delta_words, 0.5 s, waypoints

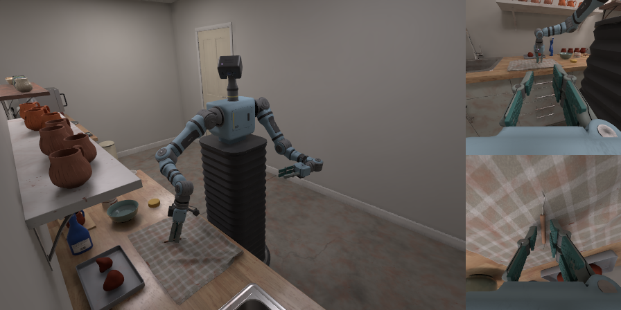R -288 742 869, -28 95 -16, 22 -10 -97, 24. L 250 617 1178, -89 0 -45, -45 0 89, 36. Camera 1678, -2 39 92, 100 4 0

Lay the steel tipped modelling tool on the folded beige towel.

R right 17 up 45 near 9 tipaway 0 open 18 L right 0
